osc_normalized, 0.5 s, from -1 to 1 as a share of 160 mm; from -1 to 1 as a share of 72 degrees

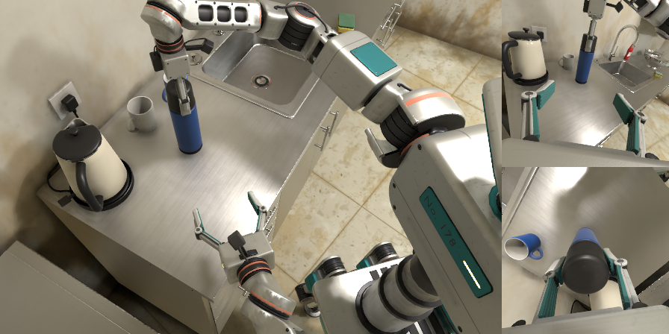R 554 -579 224, 0 0 -100, -11 99 0, 72. L 515 -232 222, 9 -96 -28, -100 -9 1, 118. Camera 581 158 990, -17 -52 -84, -96 27 2

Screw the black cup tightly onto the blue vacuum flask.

[-0.004, 0.004, -0.072, 0.000, 0.000, 0.000, 0.14, 0.000, 0.000, 0.000, 0.000, 0.000, 0.000, -0.64]
